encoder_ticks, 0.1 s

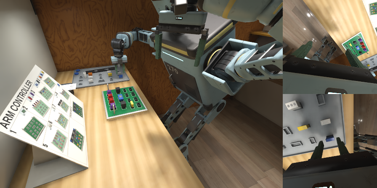R joints 116 92 -89 136 -92 88 -39, 332 -398 862, 0 0 -100, -99 14 0, 43. L joints 162 52 -85 114 -49 112 -78, 354 241 1160, 0 0 -100, 52 -86 0, 110. Torso joints 355. Base. Camera 630 556 1293, -38 -75 -54, -89 45 0
3365,3100,1040,3592,996,3045,1608,43,3890,2644,1080,3347,1487,3317,1163,110,355,0,0,2048

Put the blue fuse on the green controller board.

3359,3101,1036,3591,988,3039,1608,43,3890,2644,1080,3348,1487,3317,1163,110,355,0,0,2048
